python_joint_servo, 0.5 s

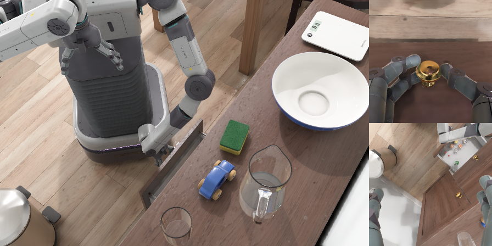R joints 136 12 -70 83 -70 115 169, 489 35 940, 0 0 -100, 0 100 0, 126, tips 0 -75 146, 12 74 147, -12 74 147. L joints 62 22 -112 69 -149 60 -139, 365 198 86, 11 30 -95, -71 69 14, 21, tips 0 21 144, 12 -21 147, -12 -14 145. Torso joints 55. Camera 1223 200 1734, -54 5 -84, 16 99 -4
right.servo_j([2.378, 0.208, -1.226, 1.451, -1.223, 2.012, 2.958])
right.gripper.move(0.126)
right.move_thumb(0.000, -0.075, 0.146)
right.move_index(0.012, 0.074, 0.147)
right.move_middle(-0.012, 0.074, 0.147)
left.servo_j([1.089, 0.378, -1.959, 1.196, -2.599, 1.039, -2.427])
left.gripper.move(0.021)
left.move_thumb(0.000, 0.021, 0.144)
left.move_index(0.012, -0.021, 0.147)
left.move_middle(-0.012, -0.014, 0.145)
torso.move(0.055)

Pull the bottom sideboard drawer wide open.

left.servo_j([1.075, 0.358, -1.962, 1.210, -2.600, 1.052, -2.410])
left.gripper.move(0.007)
left.move_thumb(0.000, 0.000, 0.136)
left.move_index(0.012, 0.002, 0.137)
left.move_middle(-0.012, -0.004, 0.142)
